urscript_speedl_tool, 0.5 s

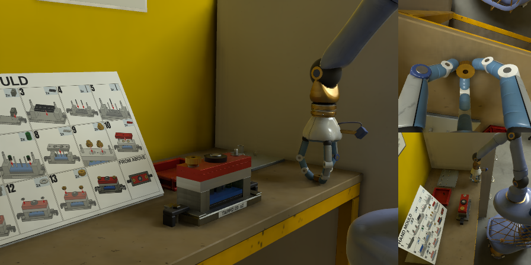R 300 281 1071, 0 100 2, -83 1 -56, 25, tips 0 -19 146, 19 11 146, -17 10 146. Base. Camera 295, 0 16 99, 100 -1 0

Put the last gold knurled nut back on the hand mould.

speedl(in_tool([-0.001, 0.000, -0.036, 0.00, 0.00, 0.00]), a=5)
rq_move(237)
set_thumb([0.000, 0.000, -0.002])
set_index([0.000, 0.000, 0.000])
set_middle([0.000, 0.000, 0.000])
set_base([0.000, 0.000, 0.000])
